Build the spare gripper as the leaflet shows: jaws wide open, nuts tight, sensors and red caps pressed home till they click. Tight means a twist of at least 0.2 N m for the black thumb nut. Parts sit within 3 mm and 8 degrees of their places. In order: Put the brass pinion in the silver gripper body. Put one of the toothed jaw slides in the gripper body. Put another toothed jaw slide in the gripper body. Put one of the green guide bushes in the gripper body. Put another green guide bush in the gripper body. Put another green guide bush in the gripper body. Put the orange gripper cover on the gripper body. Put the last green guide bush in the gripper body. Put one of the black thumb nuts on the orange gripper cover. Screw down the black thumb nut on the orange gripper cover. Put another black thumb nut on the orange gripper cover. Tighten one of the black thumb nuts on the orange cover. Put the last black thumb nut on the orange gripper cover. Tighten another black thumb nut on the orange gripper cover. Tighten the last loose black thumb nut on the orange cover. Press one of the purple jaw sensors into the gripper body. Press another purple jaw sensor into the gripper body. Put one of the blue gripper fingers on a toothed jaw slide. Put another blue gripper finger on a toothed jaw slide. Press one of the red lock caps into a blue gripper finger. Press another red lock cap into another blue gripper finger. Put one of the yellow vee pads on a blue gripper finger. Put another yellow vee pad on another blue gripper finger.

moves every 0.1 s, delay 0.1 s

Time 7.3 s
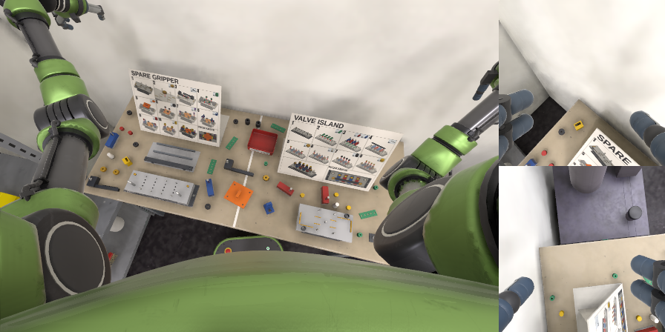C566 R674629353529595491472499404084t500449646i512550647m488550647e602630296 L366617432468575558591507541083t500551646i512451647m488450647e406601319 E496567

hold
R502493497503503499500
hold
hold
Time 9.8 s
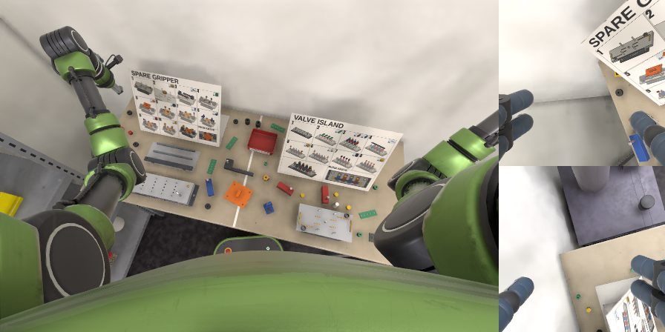C566 R677620350530596500461512409084t500449646i512550647m488550647e606628294 L376650401467568565543572446083t500551646i512451647m488450647e419629302 E496567

L511538465478533526500
L510538464478534525500
L510538465477535523500
L510537465476535520500
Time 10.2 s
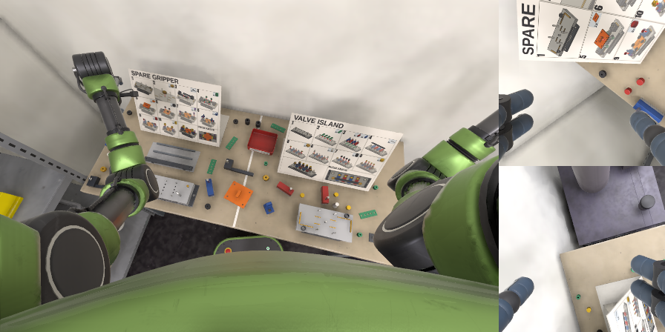C566 R677621350530596500461512409084t500449646i512550647m488550647e606628293 L380666388471576559487558419083t500551646i512451647m488450647e428639292 E496567

L510535467474535517500
L509534468472535513500
L508533470470535509500
L508533471469535505500
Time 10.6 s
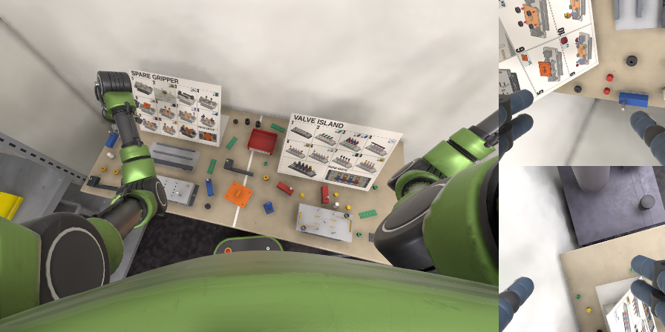C566 R677621350530596500461512409084t500449646i512550647m488550647e606628294 L384678377479588542444525421083t500551646i512451647m488450647e432643287 E496567

L508532471470537502500
L508533470472538500500
L508534468477541500500
L509536467482543500500
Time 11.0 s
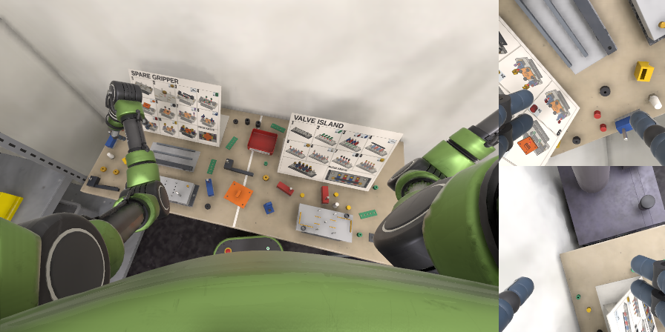C566 R677621350530596500461512409084t500449646i512550647m488550647e606628294 L387689367490598519417503445083t500551646i512451647m488450647e433644285 E496567

L510537465486545500500
L510538465489545499500
L510537465491544498500
L509533469493540498500
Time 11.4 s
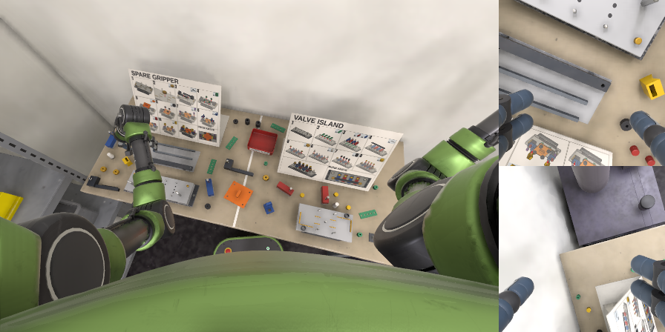C566 R677621350529596500461512409084t500449646i512550647m488550647e606628294 L391704354498600503400498503083t500551646i512451647m488450647e437650270 E496567

L505522479496527499500
L502511489
L500503496500504500500
hold
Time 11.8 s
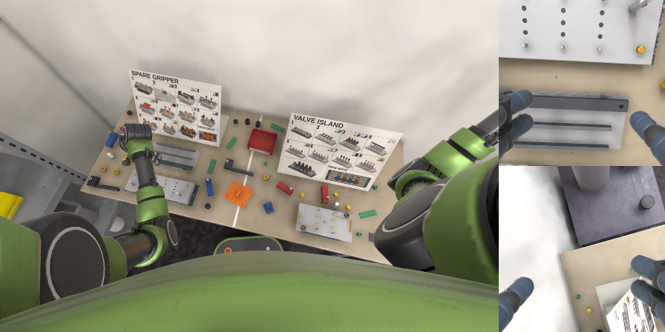C566 R677621350530596500461512409084t500449646i512550647m488550647e606628294 L393709349500600500404500526083t500551646i512451647m488450647e439652263 E496567

hold
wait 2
L499500499
L499501500500500499500
hold
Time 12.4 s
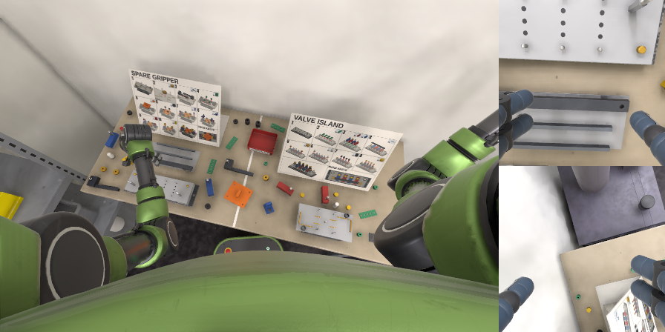C566 R677621350530596500461512409084t500449646i512550647m488550647e606628294 L393709349500600500404500527083t500551646i512451647m488450647e439652263 E496567

hold
hold
hold
B500503500
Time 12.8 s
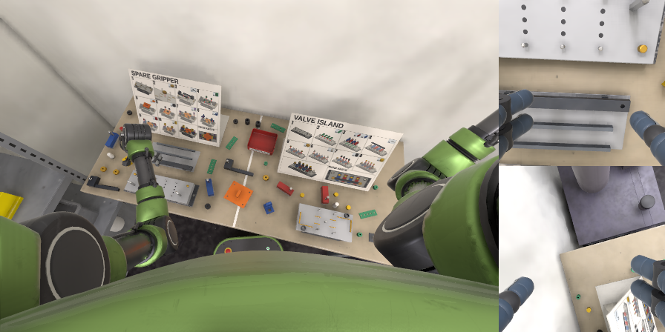C566 R677621350530596500461512409084t500449646i512550647m488550647e606628294 L393710349500600500404500527083t500551646i512451647m488450647e439652263 E496567

B499513498
B498528497
B498541495
L492502498 B497551494
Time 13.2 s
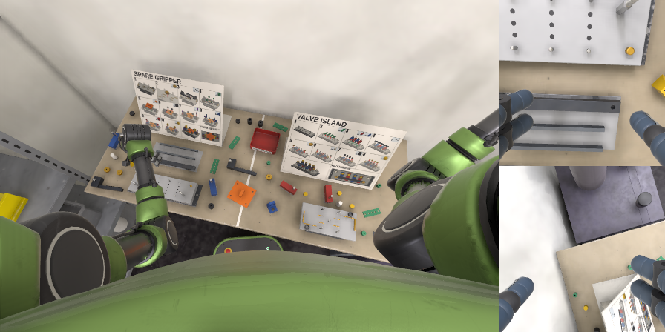C566 R675622350529596499461511409084t500449646i512550647m488550647e602629294 L391709349500600500404500527083t500551646i512451647m488450647e435652263 E496567

B497557494
B497559494
B497557493
B497552494
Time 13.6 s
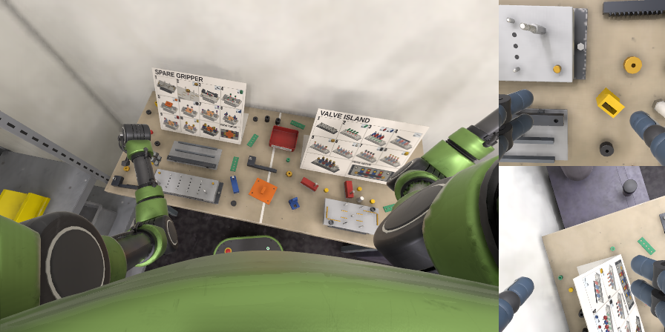C566 R678620350530595500461512409084t500449646i512550647m488550647e608628294 L394710349501600500404501527083t500551646i512451647m488450647e441652263 E496567

B497542495
B498530496
B499516498
hold
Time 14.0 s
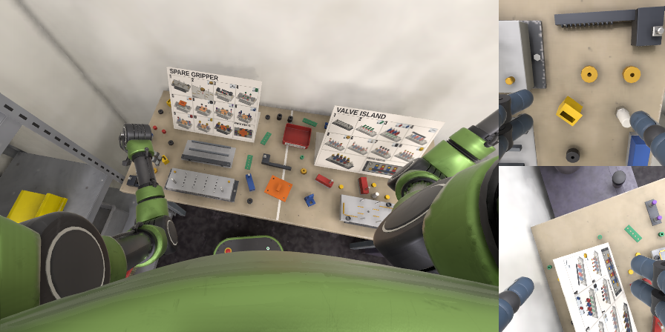C566 R678620350530595500461512409084t500449646i512550647m488550647e609628295 L394710350501600500404501527083t500551646i512451647m488450647e442652264 E496567

hold
hold
hold
hold
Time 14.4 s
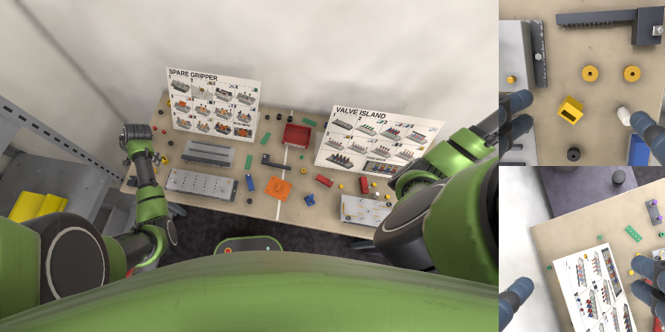C566 R677621350529596499461512409084t500449646i512550647m488550647e605628294 L393709349500600500404500527083t500551646i512451647m488450647e438652263 E496567

hold
hold
hold
hold
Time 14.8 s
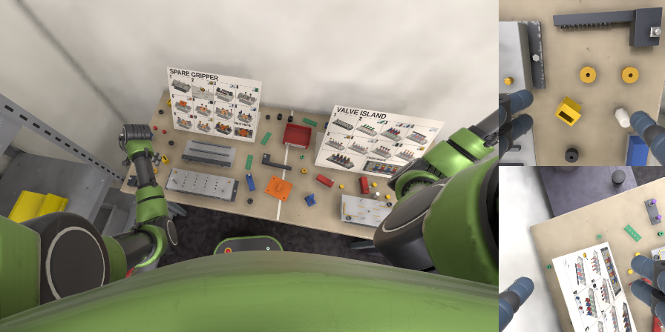C566 R677620350530595500461512409084t500449646i512550647m488550647e607628294 L393710349501600500404501527083t500551646i512451647m488450647e440652263 E496567

hold
hold
hold
R478513498499497501500t500502500i500498500m500498500
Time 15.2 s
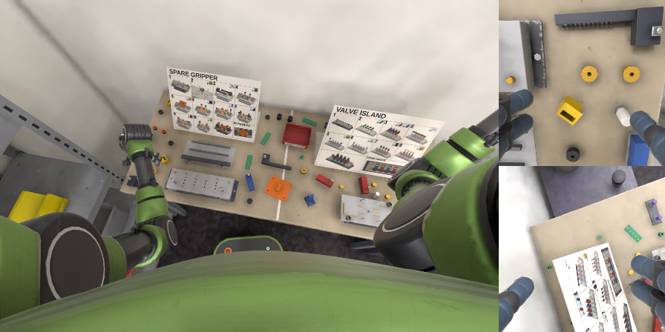C566 R677621350529596500461512409084t500449646i512550647m488550647e605628294 L393710349500600500404500527083t500551646i512451647m488450647e439652263 E496567

R458528497499495503500t500505500i500496500m500496500
R444540497498493504500t500502500i500497500m500497500
R440543497498493504500t500505500i500496500m500496500
R438545497498492504500t500516498i500488499m500488499
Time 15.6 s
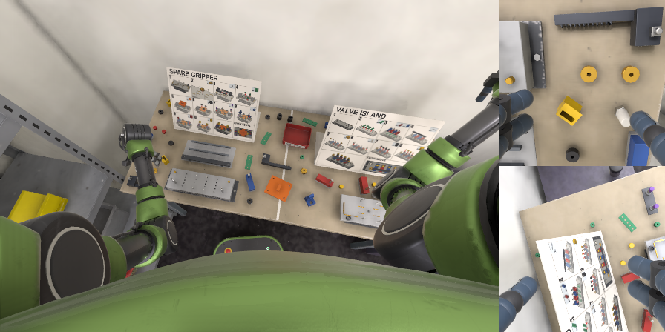C566 R664631350527596500466509406078t500452646i512547647m488547647e598635291 L393710349500600500404500527083t500551646i512451647m488450647e439652263 E496567

R438546497498492505500t500504500i500495500m500495500
R438545497498492505500t500501500i500499500m500499500
R439545497498492505500t500505500i500495500m500495500
R439545497499492505500t500502500i500497500m500497500
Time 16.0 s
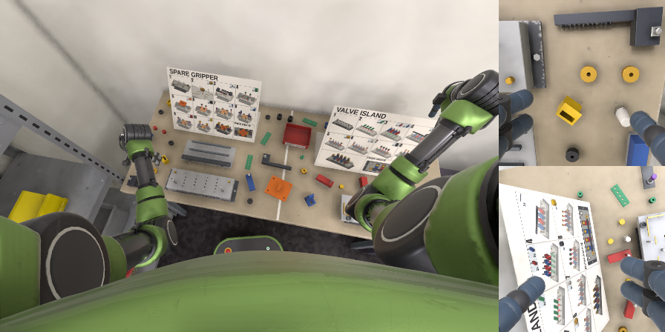C566 R643647349522598500475505403066t500459646i512541647m488541647e583645282 L393710349500600500404500527083t500551646i512451647m488450647e439652263 E496567

R439545497499492505500t500503500i500496500m500496500
R438546497499492505500t500502500i500498500m500498500
R439545497499492505500t500507499i500495499m500495499
R439546497499492505500t500502500i500499500m500499500
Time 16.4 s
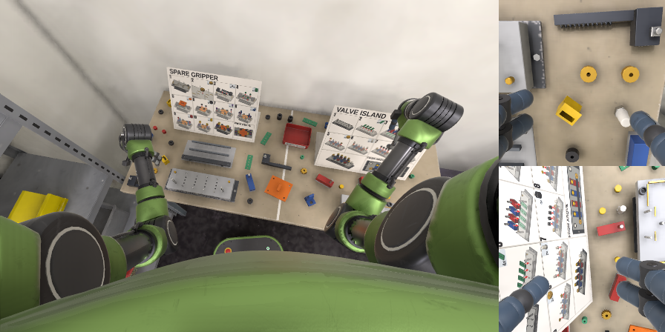C566 R621663349517599500484503401057t500463645i512537647m488537647e569652271 L393710349500600500404500527083t500551646i512451647m488450647e439652263 E496567

R439545497499491504500t500509498i500492499m500492499
R439546497499491504500t500501500i500497500m500497500
R439546496500492505500t500506500i500495500m500495500
R439546496500492505500t500513497i500490498m500490498
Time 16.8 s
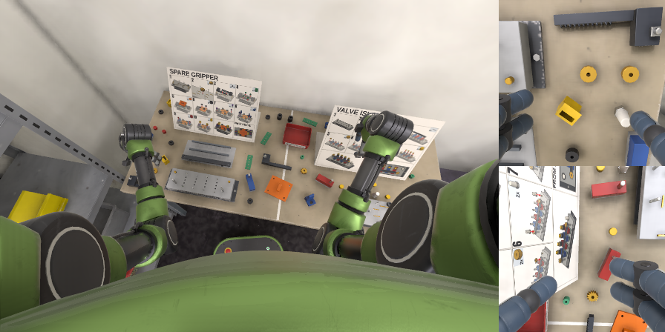C566 R600679348512599500494500400045t500470644i512531646m488531646e559654259 L393710349500600500404500527083t500551646i512451647m488450647e439652263 E496567

R439546497500492505500t500498501i500499501m500499501
R441547497500491505500t500495501
R444550497500491505500
R452556498500490505500
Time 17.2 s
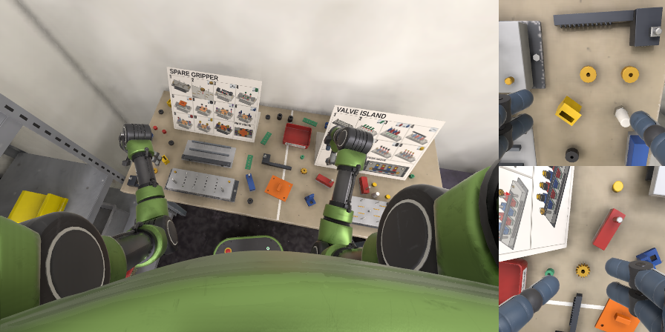C566 R578696347507600500504499400042t500470645i512529647m488529647e555654248 L393710349500600500404500527083t500551646i512451647m488450647e439652263 E496567

R461561498500491505500i500501500m500501500
R475561498500493505500
R487554498501496504500
R495535499
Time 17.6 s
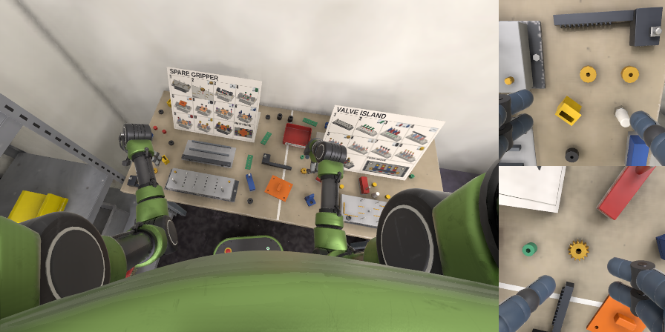C566 R565717347501600499514499401045t500469645i512530647m488530647e555654244 L393710350500600500404500527083t500551646i512451647m488450647e439652263 E496567

R499517499
hold
hold
hold
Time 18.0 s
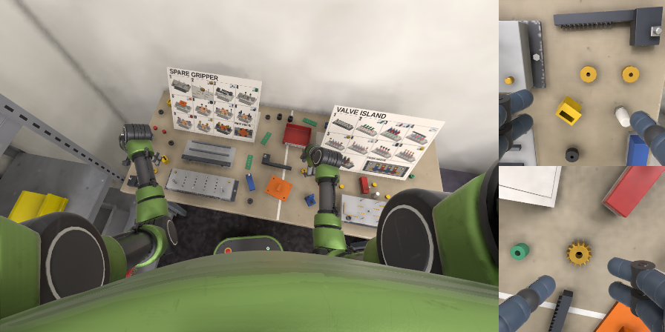C566 R565723347500600500515500401045t500469645i512530647m488530647e555654245 L393710349500600500404500527083t500551646i512451647m488450647e439652263 E496567

hold
hold
R501499500
R501499501
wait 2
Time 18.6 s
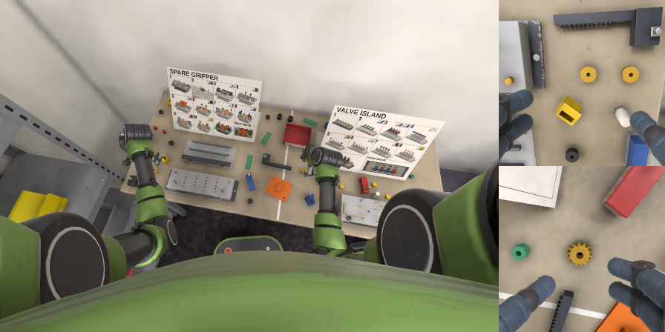C566 R565723347500600500515500401045t500469645i512530647m488530647e555654245 L393710349500600500404500527083t500551646i512451647m488450647e439652263 E496567

hold
R502510501
R504522503499500500500
R504531503
R503532502
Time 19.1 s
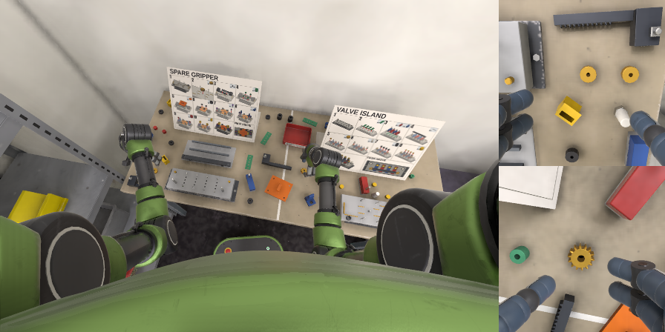C566 R565727348500600500515500401045t500469645i512530647m488530647e555654247 L393710350500600500404500527083t500551646i512451647m488450647e439652264 E496567

R501526500
R500517499
R500509499
hold
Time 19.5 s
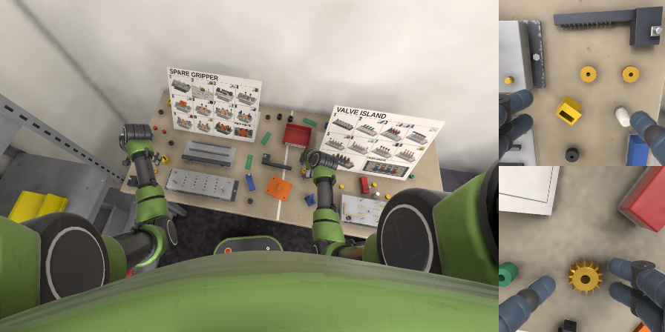C566 R566736348500600499515499401045t500469645i512530647m488530647e556654250 L393710349500600500404500527083t500551646i512451647m488450647e439652263 E496567

R500502499
hold
hold
Rt500504500i500495500m500495500
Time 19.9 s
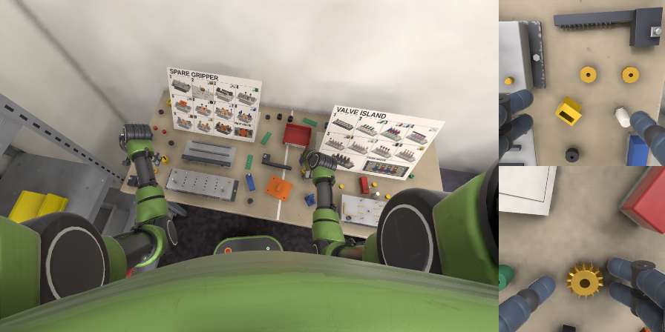C566 R566737349500600499515499401045t500469645i512530647m488530647e556654250 L393710349500600500404500527083t500551646i512451647m488450647e439652263 E496567

Rt500505500
Ri500494500m500494500
Rt500505500i500494500m500494500
Rt500505500i500494500m500494500
R501500499i500495500m500494500
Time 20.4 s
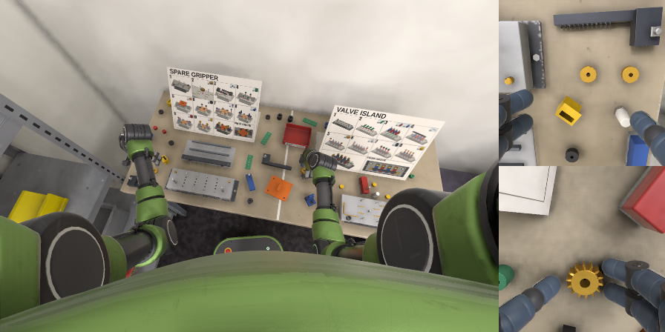C566 R566737349500600499515499401034t500474645i512525647m488525647e556654250 L393710350500600500404500527083t500551646i512451647m488450647e439652263 E496567

Rt500505500i500494500m500494500
Rt500505500i500494500m500494500
Rt500499500i500494500m500499500
Rt500506498i500495498m500495498
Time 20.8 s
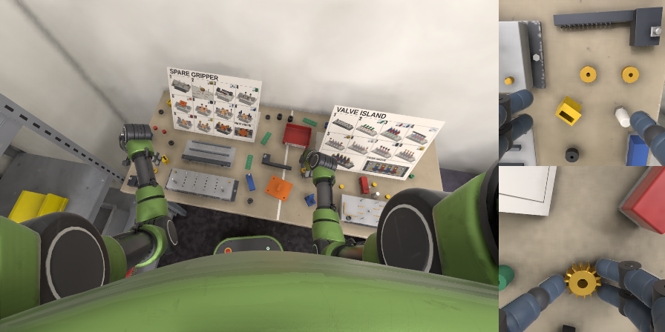C566 R566737349500600499515499401025t500478646i512520647m488520647e556654250 L393710350500600500404500527083t500551646i512451647m488450647e439652264 E496567

R500498499t500512495i500491496m500490496
R500486499t500519493i500488495m500487495
R500469499t500517493
R501448499t500516494i500487495
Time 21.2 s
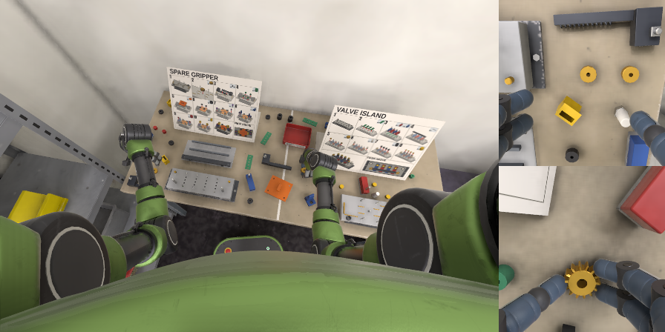C566 R566736348500600499515499401022t500479645i512518646m488518646e556654250 L393710349500600500404500527083t500551646i512451647m488450647e439652263 E496567

R504433497500501500500
R514430487499504500500m500487495
R526437476499507500500
R540456464499508500500
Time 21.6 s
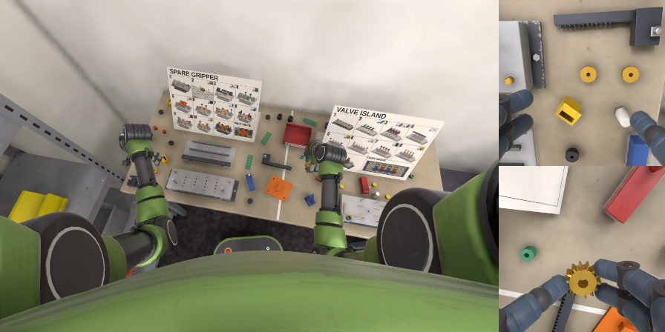C566 R569713346500600499513499401021t500480644i512519646m488518646e554654243 L393710349500600500404500527083t500551646i512451647m488450647e439652263 E496567

R551474455499508500500
R557489449498507500500
R560496447498506500500
R560499447498506500500
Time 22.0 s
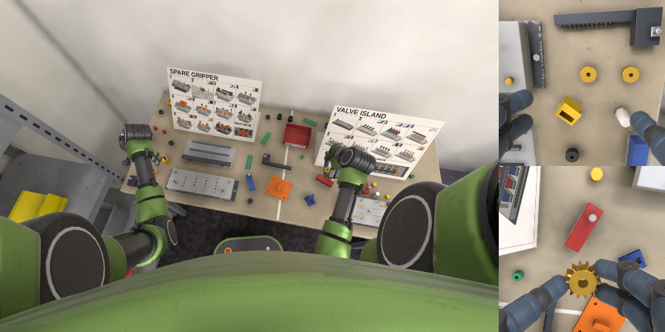C566 R583704334500600499505499400021t500480644i512519646m488518646e550653238 L393710349501600500404501527083t500551646i512451647m488450647e439652264 E496567

R560501446499506499500
R560501446499506499500
R560502446499506499500
R559509448498506499500
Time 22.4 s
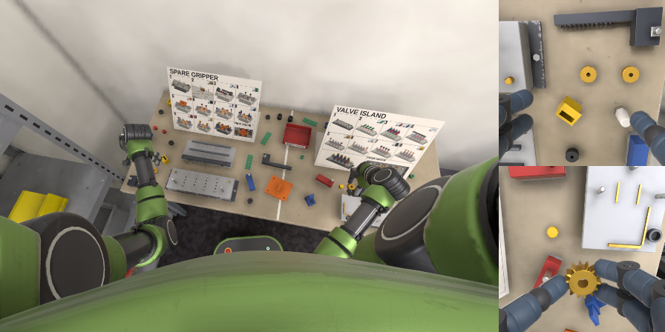C566 R604704316499600498497498400021t500480644i512519646m488518646e542652239 L393710350501600500404501527083t500551646i512451647m488450647e439652264 E496567

R555518451498505499500
R540532464498504499500
R523540479499503500500
R510532491
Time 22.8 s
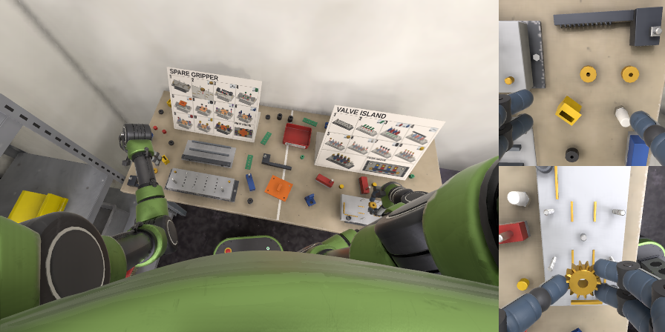C566 R622709299499600497491497400021t500480644i512519646m488518646e543653247 L393710350500600500404500527083t500551646i512451647m488450647e439652264 E496567

R503517497
hold
R500501499
hold
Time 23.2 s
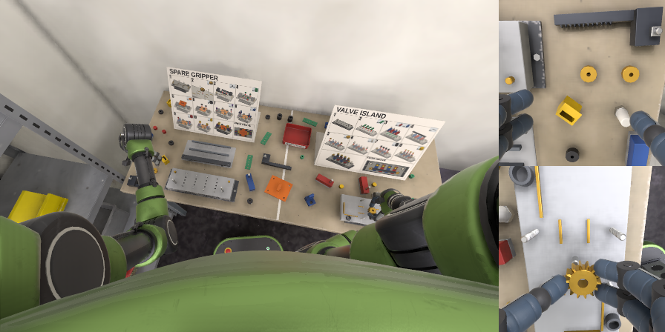C566 R625718297499600496490496401021t500480644i512519646m488518646e545653248 L393710350500600500404500527083t500551646i512451647m488450647e439652264 E496567

R500501499500500499500
R502506501501499499500
R504511503501498498500
R504511503
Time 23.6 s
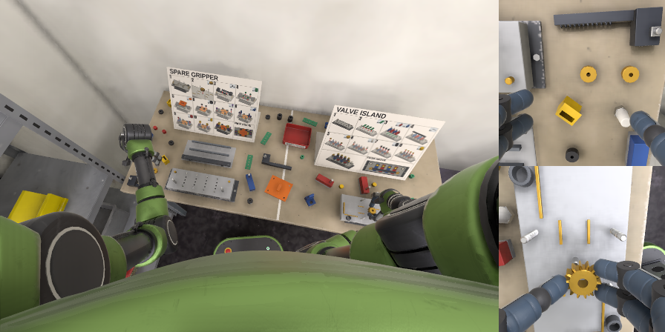C566 R625718298500600496490496401021t500480644i512519646m488518646e545653248 L393710350500600500404500527083t500551646i512451647m488450647e439652264 E496567

R502508501
R501506500
R500506499
R500504499
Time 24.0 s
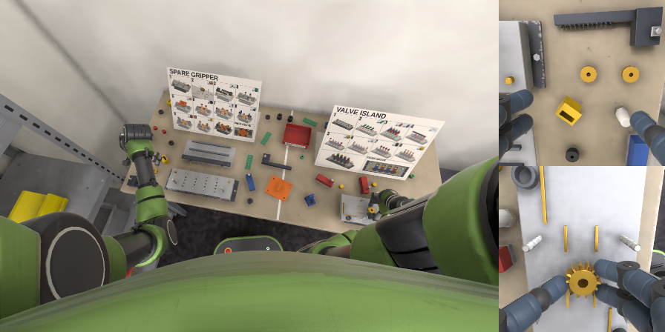C566 R626722299501600497491497400021t500480644i512519646m488518646e546654248 L393710350500600500404500527083t500551646i512451647m488450647e439652264 E496567

hold
hold
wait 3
R499500498
hold
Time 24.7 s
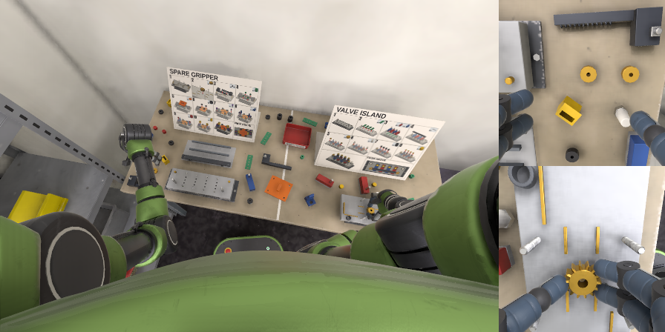C566 R626723299501600497491497400021t500480644i512519646m488518646e546654248 L393710350500600500404500527083t500551646i512451647m488450647e439652264 E496567

hold
R500504498
R500507498
R499507498
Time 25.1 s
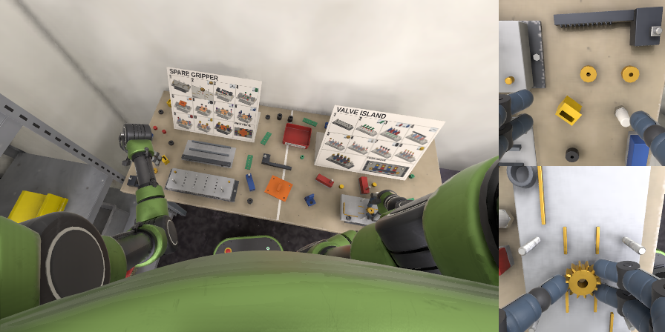C566 R626724298501600497491497400021t500480644i512518646m488518646e546654248 L393710349500600500404500527083t500551646i512451647m488450647e439652263 E496567

R499505498t500511496i500490496m500491497
Rt500504499i500497499m500497499
Rt500499500i500501500m500501500
R499502499t500498500i500502500m500502500
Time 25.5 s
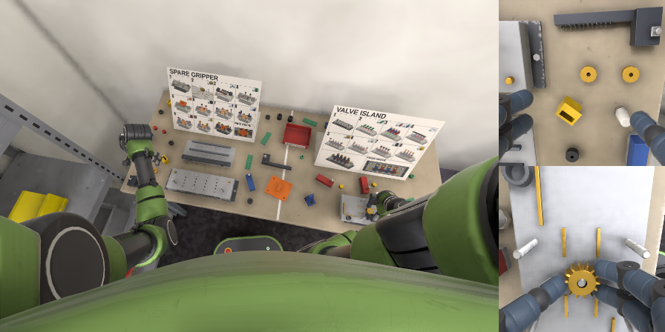C566 R626725298501600497491497400023t500479644i512519646m488518646e546654248 L393710350500600500404500527083t500551646i512451647m488450647e439652264 E496567

Rt500497500i500504500m500504500
Rt500497500i500504500m500504500
hold
Rt500497501
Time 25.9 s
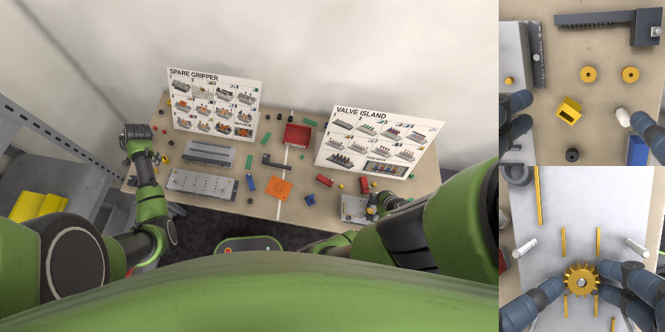C566 R626725299501600497491497400028t500477644i512522646m488521646e546654249 L393710350500600500404500527083t500551646i512451647m488450647e439652264 E496567

Rt500497501
Rt500496501
hold
Rt500496501
Rt500496501
Rt500496501
R500497499
R500475500500499500500t500495501
R497452502500497500500t500495501i500503500m500503500
R480446512500490500500t500500501m500504500
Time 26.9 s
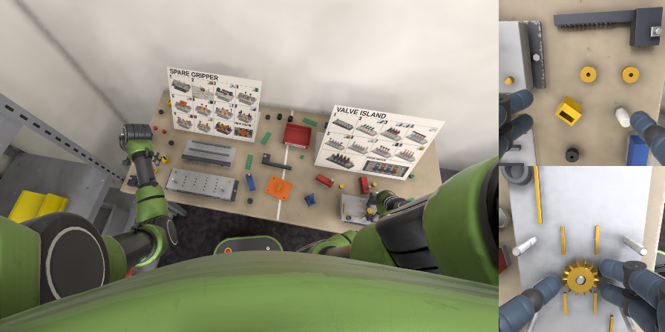C566 R626721299501600497492497400034t500472645i512523646m488523646e545653248 L393710350500600500404500527083t500551646i512451647m488450647e439652264 E496567

R460457524500483501500t500500501i500504500m500505500
R444475534500478501500
R436488539501477502500t500498500i500503500m500504500
R434496541501476502500
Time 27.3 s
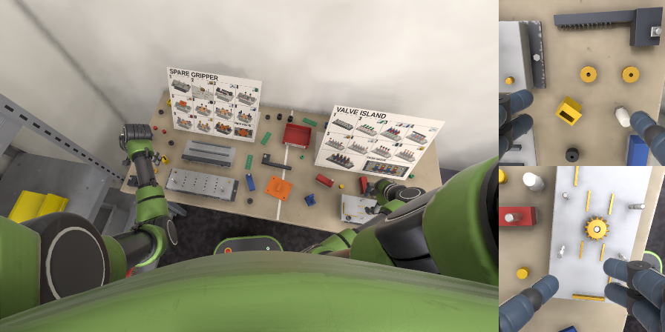C566 R612707307502600497512497401039t500471646i512527646m488527646e542653242 L393710350500600500404500527083t500551646i512451647m488450647e439652264 E496567

R433500541501476502500t500497499i500503500m500503500
R433500541501475502500t500498500
R433500541501475502500t500498500i500503500m500502500
R433500542501475502500
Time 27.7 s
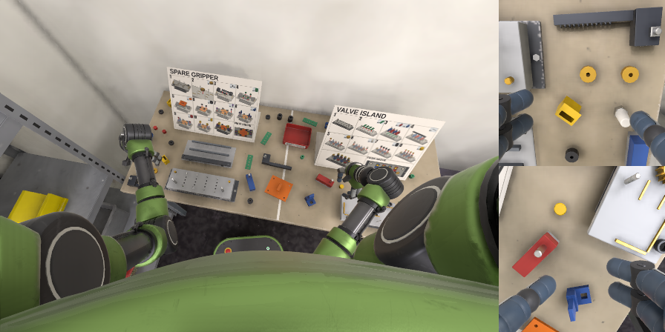C566 R592707320502600498536497407044t500469645i512530646m488530646e544652237 L393710350500600500404500527083t500551646i512451647m488450647e439652264 E496567

R433500542501476502500t500498500i500503500m500503500
R432500542501476502500t500498500
R432500542501476502500t500497500i500502500
R432500542501476502500t500498500
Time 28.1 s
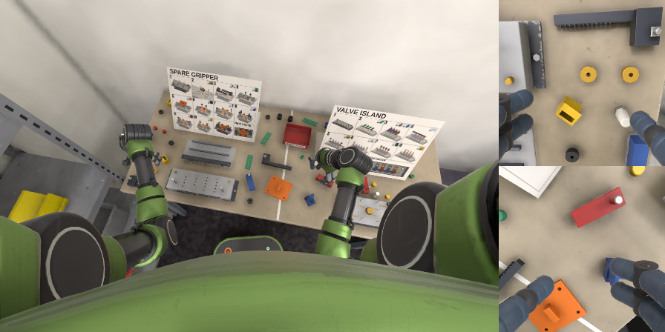C566 R569707335501600498562497421049t500467645i512533646m488532646e552653240 L393710350500600500404500527083t500551646i512451647m488450647e439652264 E496567

R432500542501475502500
R432500542501475502500
R432502541501475502500
R435511540501476502500
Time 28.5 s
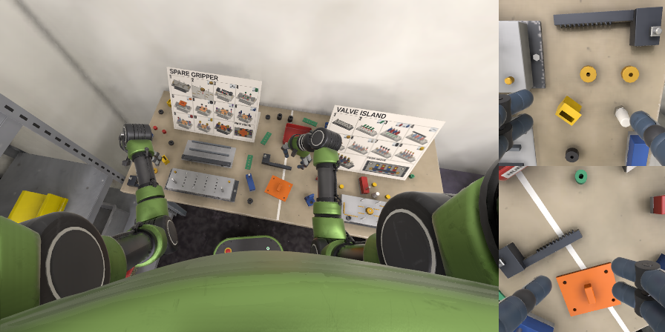C566 R545707349501600498582498443051t500465645i512533646m488533646e556654254 L393710350500600500404500527083t500551646i512451647m488450647e439652263 E496567

R441523536501477502500
R457535526501480501500
R474541515501483501500
R489532506
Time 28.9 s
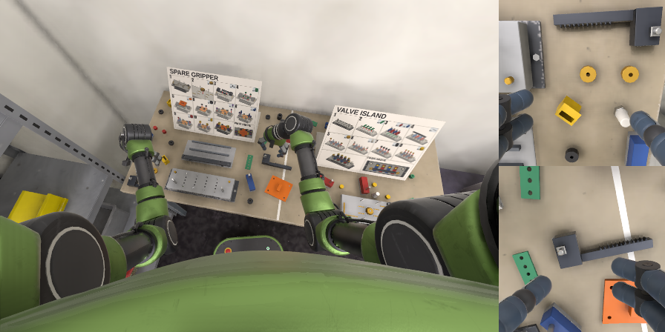C566 R525714362501600499595499467051t500465645i512533646m488533646e554652271 L393710349500600500404500527083t500551646i512451647m488450647e440652263 E496567

hold
hold
R500500499
hold
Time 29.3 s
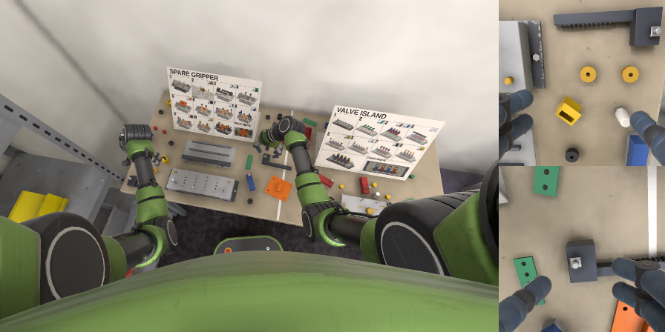C566 R522722363500600499597500476051t500465645i512533646m488533646e553651275 L393710349500600500404500527083t500551646i512451647m488450647e440652263 E496567

R500502500
R501510502500499500500
R501519503501498501500
R501527502
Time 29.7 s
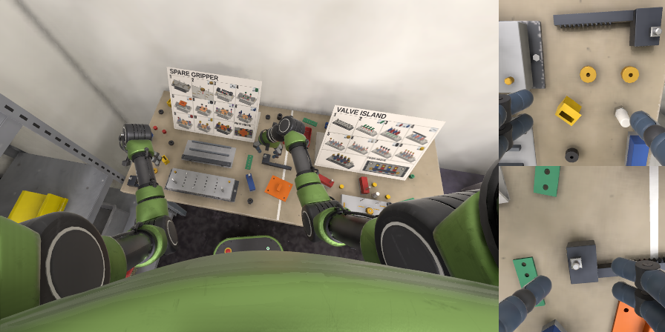C566 R522723364500600500597500476051t500465645i512533646m488533646e553651276 L393710349500600500404500527083t500551646i512451647m488450647e440652263 E496567

R501530500
R501525499500500500500
R501517499
R500509499
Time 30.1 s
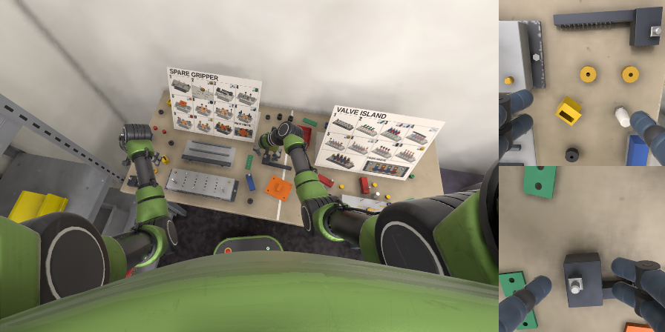C566 R522733364499600500597501477051t500465645i512533646m488533646e552650279 L393710349500600500404500527083t500551646i512451647m488450647e440652263 E496567

R500504499
hold
hold
hold
